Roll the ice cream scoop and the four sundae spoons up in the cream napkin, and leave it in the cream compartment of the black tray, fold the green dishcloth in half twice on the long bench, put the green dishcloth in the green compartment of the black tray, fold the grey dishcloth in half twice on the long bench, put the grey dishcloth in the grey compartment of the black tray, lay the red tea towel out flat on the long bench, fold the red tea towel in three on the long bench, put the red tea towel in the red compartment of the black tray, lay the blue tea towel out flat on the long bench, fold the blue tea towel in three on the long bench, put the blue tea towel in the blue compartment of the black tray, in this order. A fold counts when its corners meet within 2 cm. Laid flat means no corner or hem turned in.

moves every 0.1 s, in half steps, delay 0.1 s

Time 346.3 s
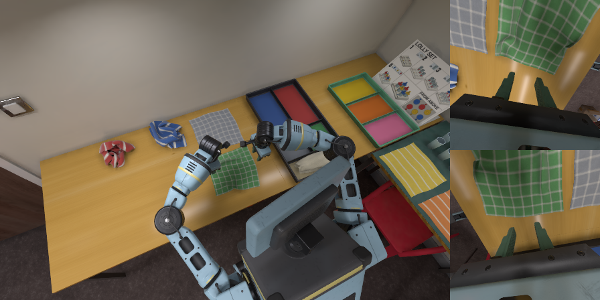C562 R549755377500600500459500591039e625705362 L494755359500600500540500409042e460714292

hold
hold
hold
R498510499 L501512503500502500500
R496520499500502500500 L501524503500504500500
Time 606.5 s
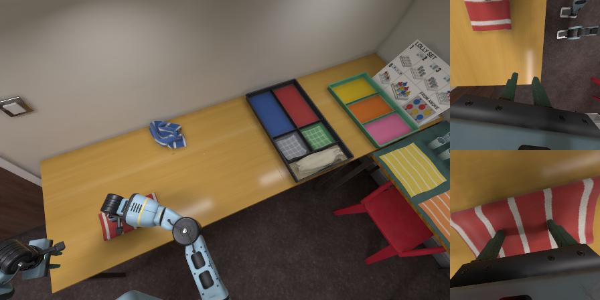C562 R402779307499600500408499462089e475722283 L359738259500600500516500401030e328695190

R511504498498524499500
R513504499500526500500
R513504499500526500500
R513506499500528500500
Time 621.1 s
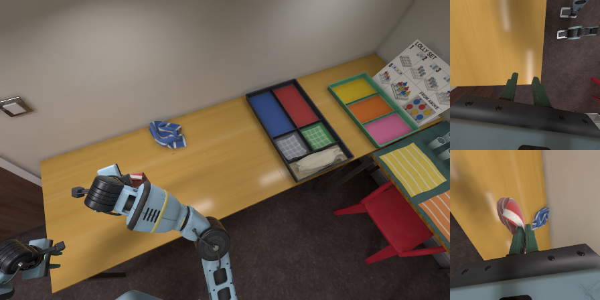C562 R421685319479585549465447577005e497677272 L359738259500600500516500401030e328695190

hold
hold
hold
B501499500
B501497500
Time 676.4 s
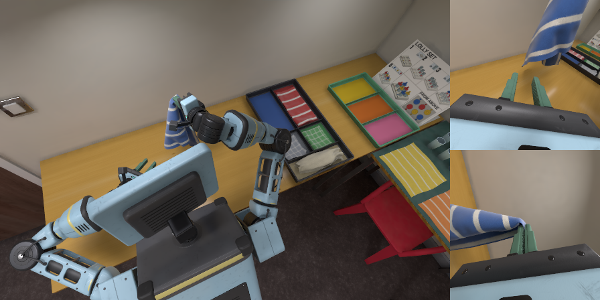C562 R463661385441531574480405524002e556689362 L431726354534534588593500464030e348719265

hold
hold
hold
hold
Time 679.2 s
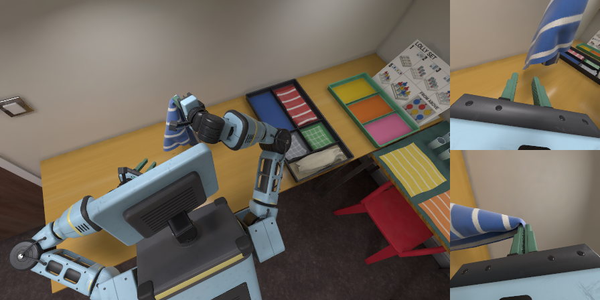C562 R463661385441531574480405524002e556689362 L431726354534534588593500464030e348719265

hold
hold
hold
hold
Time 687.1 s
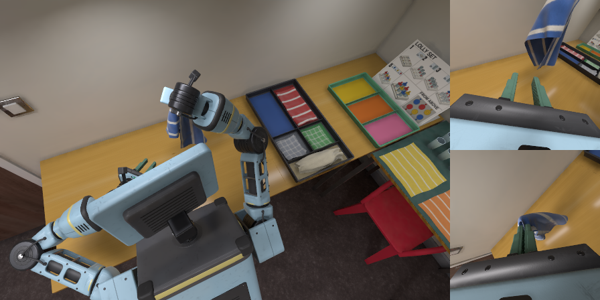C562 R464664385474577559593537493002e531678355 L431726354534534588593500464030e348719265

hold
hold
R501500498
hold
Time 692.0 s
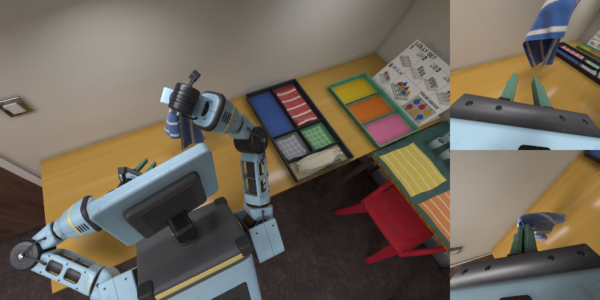C562 R464664384474577559593537493002e531678355 L431726354534534588593500464030e348719265

R492500503 L509490499504486501505
R488500504502500501500 L516486502504478500500
R483498504 L519482505506472500500
R483500504 L521478506507470498500
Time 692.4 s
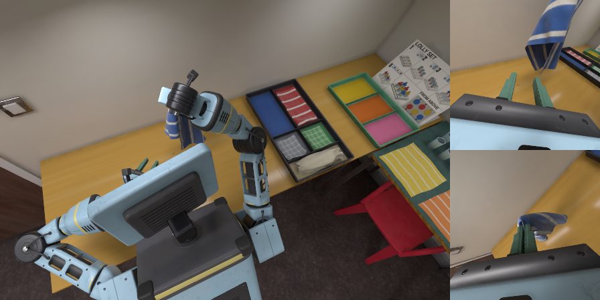C562 R462664385474576559593537494002e529678355 L433724354523532592597501476035e350718270

R485500505501500503500 L520478504507468498500e544464569
R485502505 L518480503506468500500e552464570
R485502505502500501500 L518480505508468501500e557470569
R483502504 L516482508506470500500e563470563
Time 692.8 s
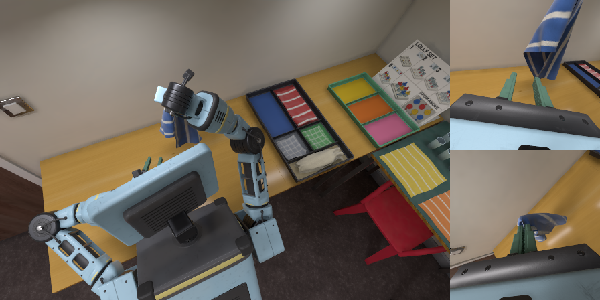C562 R458664386473576560592538494002e527678354 L438719355501527596600501499035e360712286

R481502504502500501500 L516484508506470500504e566468558
R483498504 L515484510506468500500e567452548
R483498504504500501500 L516482513506468500497e575442540
R481500504 L518482515506468500500e576440532
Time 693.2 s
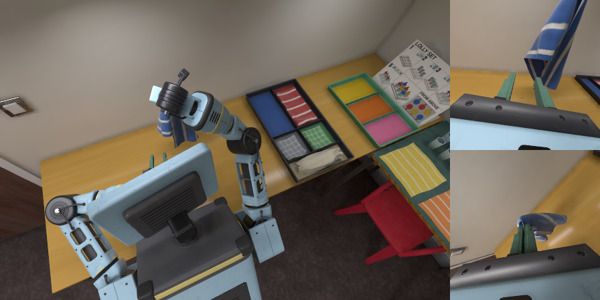C562 R454664387473575561592538495002e524677353 L441715357478522595597500522038e374704298

R479500505 L518484515504470501500e580444525
R477500504501500503500 L517486517503470503500e578448520
R478498502503500503500 L514486518504468501500e580454516
R480500503 L514486518504468501500e577458511
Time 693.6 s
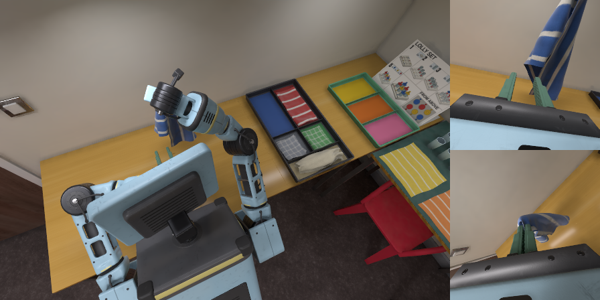C562 R450664387472574562592539495002e521677352 L444712361456518588590501544036e390692304

R478500502502500501500 L514486520503470503500e578454503
R476500501 L513486522504470501500e581454497
R476498501504500501500 L513486522504470501500e579460494
R480498501 L511490517502476501500e564474495
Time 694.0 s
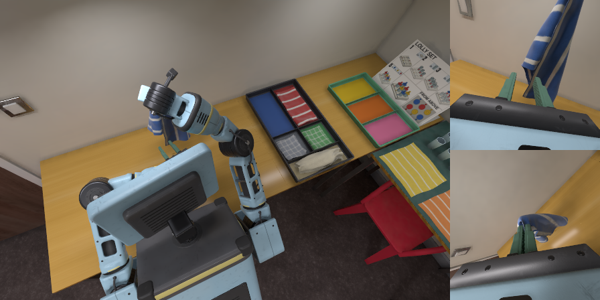C562 R445664388472573562592539496002e517677350 L447709366436515576577500564036e408682305

R487498501 L506492511502484501500e545484496
R493500502 L502496505500492500500e522492498
hold
L500500500500500500500
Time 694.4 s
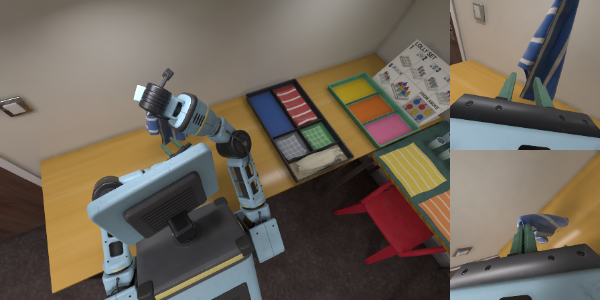C562 R442664388471572563592540496002e515676349 L448707368428514568569500572036e418678304

R500500500
hold
hold
hold
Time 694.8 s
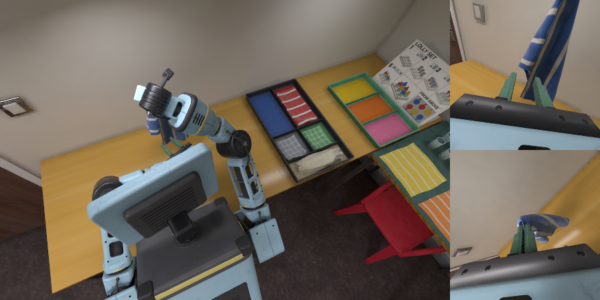C562 R442664388471572563592540496002e515676349 L448707368429514569569500572036e418678304

hold
hold
hold
hold
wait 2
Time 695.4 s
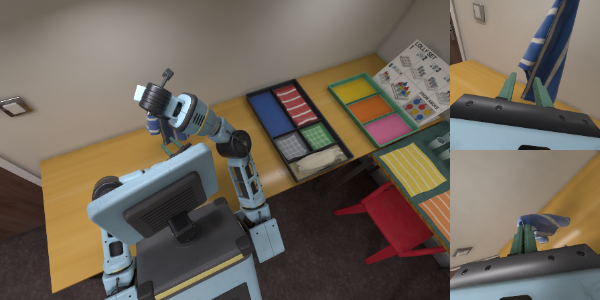C562 R442664388471572563592540496002e515676349 L448708368429514569569500572036e418678304

hold
hold
hold
hold
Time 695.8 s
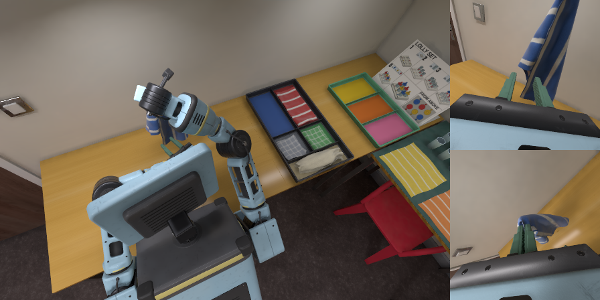C562 R442664388471572563592540496002e515676349 L448708368429514569569500572036e418678304

hold
hold
hold
L495500502500504500503
L489500506498510499508
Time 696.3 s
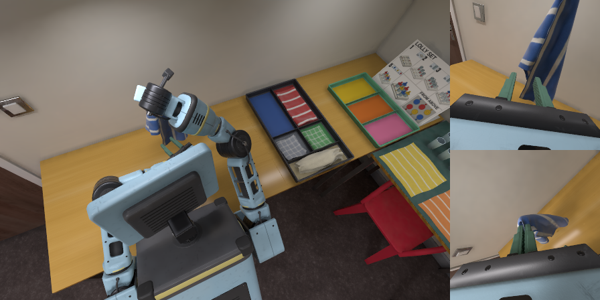C562 R442664388471572563592540496002e515676349 L448707368429514569569500572036e418678304

L483498511497516497500
L480496514497522497505
L477496515496524499500
L477498515496522499504
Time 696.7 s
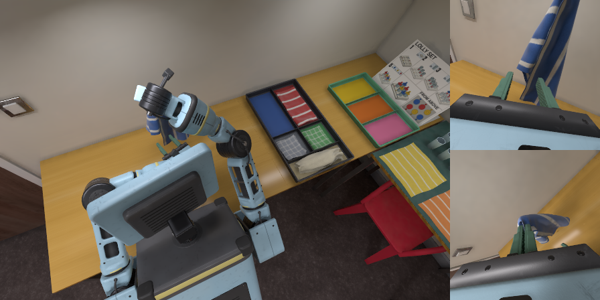C562 R442664388471572563592540496002e515676349 L445707370437516576577500564049e410677302

L478498519497520497500
L477498521497518497500e444516489
L478500524496514499500e451530500
L481504527498510499500
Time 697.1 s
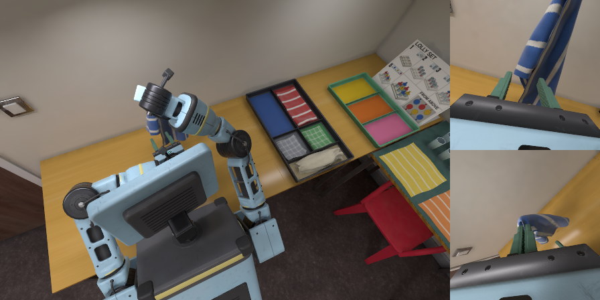C562 R442664388471572563592540496002e515676349 L440706374450519584586500551053e398678299

L483506528498508499500
L486506525500506500500
L488506521500504500500
L490504515500504500500
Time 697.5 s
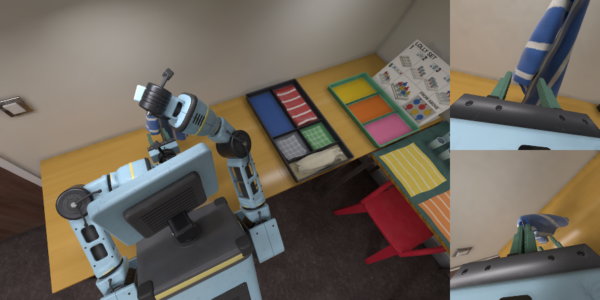C562 R442664388471572563592540496002e515676349 L436708379455520587589500546053e392683299

hold
hold
hold
hold
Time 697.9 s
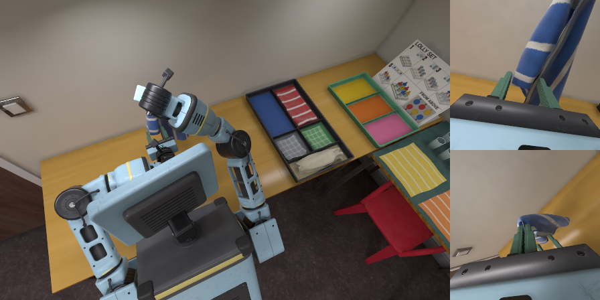C562 R442664388471572563592540496002e515676349 L435708381457520588590500544053e391684299

hold
hold
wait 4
L498500499498500499492
L499500497
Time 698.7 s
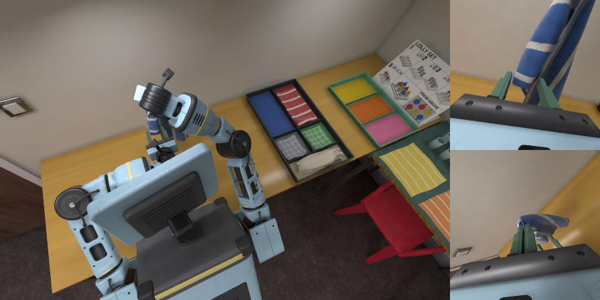C562 R442664388471572563592540496002e515676349 L435708381457520588590500544053e391684299

L498502495500500500492
L498502495500500500492
L496502499500500500492
L498500499500500500492
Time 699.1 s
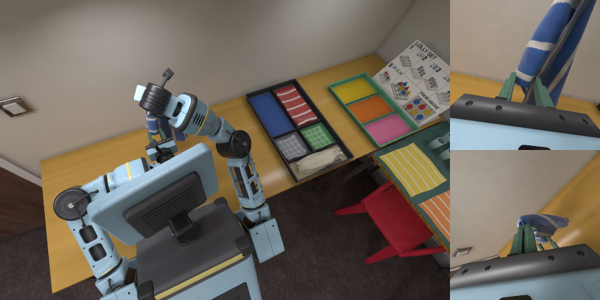C562 R442664388471572563592540496002e515676349 L435708381457521588590500544037e390684298

L496500500500500500492
L495500502
L497502501500500500497
hold
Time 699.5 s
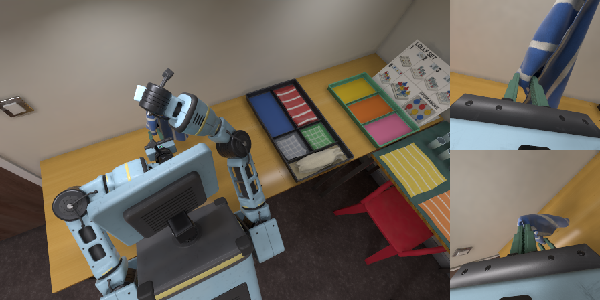C562 R442664388471572563592540496002e515676349 L434708381457521588590500544024e389684298

L500500500
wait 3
L500500500500500500504
L500500500500500500494
L499500502
L499500504500500500492
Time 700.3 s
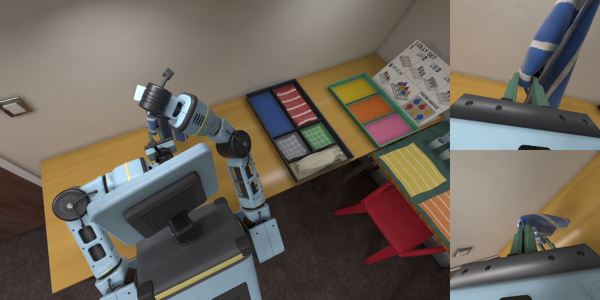C562 R442664388471572563592540496002e515676349 L434708381457521588590500544019e389684298

L500502506500500500494
hold
L501502503
L502500501500500500496
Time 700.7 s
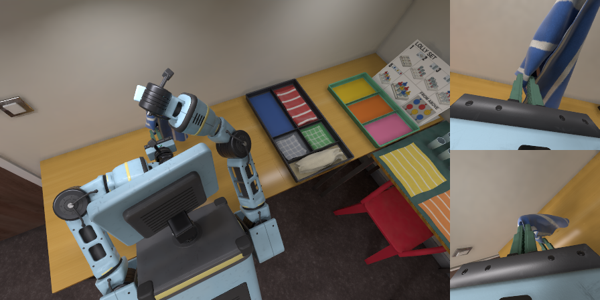C562 R442664388471572563592540496002e515676349 L434709382457521588590500544011e389684298

L500500500500500500496
hold
hold
L500500500500500500496
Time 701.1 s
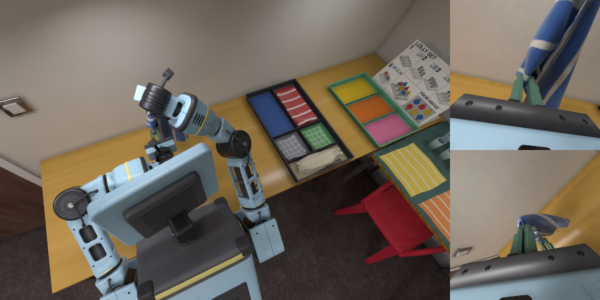C562 R442664388471572563592540496002e515676349 L434709382457521588590500544010e390684299

hold
hold
hold
hold
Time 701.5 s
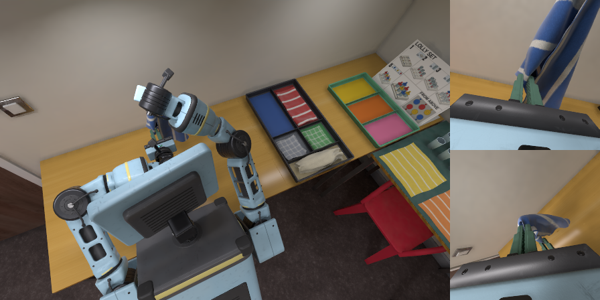C562 R442664388471572563592540496002e515676349 L434709382457521588590500544009e390684299

hold
hold
hold
hold
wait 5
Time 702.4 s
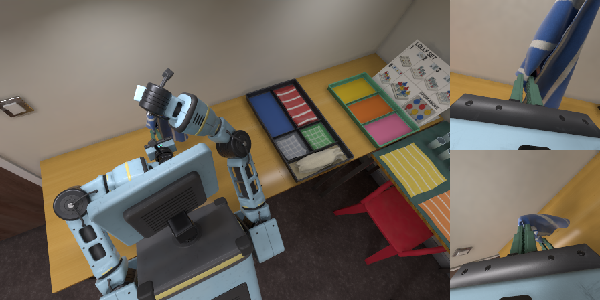C562 R442664388471572563592540496002e515676349 L434709382457521588590500544009e390684299

hold
hold
hold
R501502503502496494500 L498498499497502503500
